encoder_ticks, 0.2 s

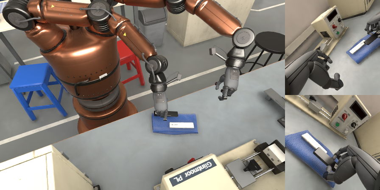R joints -67 109 -70 51 40 41 68, 539 236 41, 5 12 -99, 91 -42 0, 12, tips 14 22 91, 15 55 92, 5 38 52, -8 36 47. L joints 50 67 39 41 -14 60 -57, 579 445 119, -10 -23 -97, -91 42 0, 21, tips 13 -16 91, 14 -63 92, 5 -36 62, -8 -34 56. Torso joints 159. Camera 881 20 670, -59 21 -78, 38 92 -4
1284,3291,1253,2630,2502,2514,2817,12,14,22,91,15,55,92,5,38,52,-8,36,47,2614,2807,2495,2514,1888,2730,1396,21,13,-16,91,14,-63,92,5,-36,62,-8,-34,56,159

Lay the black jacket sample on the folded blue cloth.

1307,3322,1245,2583,2496,2513,2848,0,14,24,89,16,49,89,5,38,52,-8,36,46,2612,2808,2494,2506,1888,2737,1394,22,13,-15,90,14,-63,92,5,-36,62,-8,-34,56,159
